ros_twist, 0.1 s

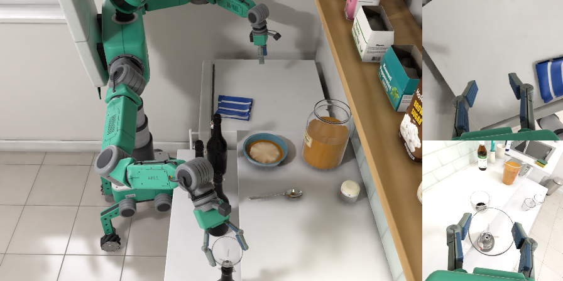R 237 -1021 376, 26 -72 -64, -96 -28 -7, 76. L 636 48 207, 16 -8 -98, -44 -90 0, 61. Base. Camera 95 -1565 1324, 13 70 -70, 98 -18 0

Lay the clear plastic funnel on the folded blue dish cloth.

right_twist: {linear: {x: 0.019, y: 0.057, z: 0.216}, angular: {x: -0.05, y: 0.02, z: 0.19}}
right_gripper: {position: 0.072}
left_twist: {linear: {x: 0.000, y: 0.000, z: 0.000}, angular: {x: 0.00, y: 0.00, z: 0.00}}
left_gripper: {position: 0.061}
cmd_vel: {linear: {x: 0.000, y: 0.000}, angular: {z: 0.00}}
